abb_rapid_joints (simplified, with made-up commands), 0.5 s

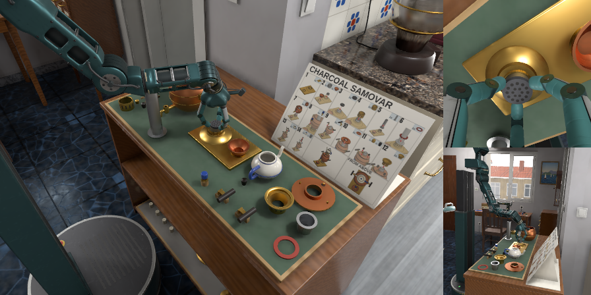R joints 27 29 62 35 -69 118, 550 -175 79, 1 0 -100, -88 -48 -1, 38, tips 0 -27 152, 24 14 152, -24 14 152. Torso joints 767. Base. Camera -19 -886 778, 48 57 -67, 77 -64 0
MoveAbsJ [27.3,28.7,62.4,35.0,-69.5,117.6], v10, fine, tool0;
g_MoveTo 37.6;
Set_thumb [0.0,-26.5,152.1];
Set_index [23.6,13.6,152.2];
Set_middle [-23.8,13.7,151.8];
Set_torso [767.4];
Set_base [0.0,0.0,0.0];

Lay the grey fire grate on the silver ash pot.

g_MoveTo 64.5;
Set_thumb [0.0,-41.8,152.4];
Set_index [36.4,20.8,152.6];
Set_middle [-36.9,21.3,152.2];
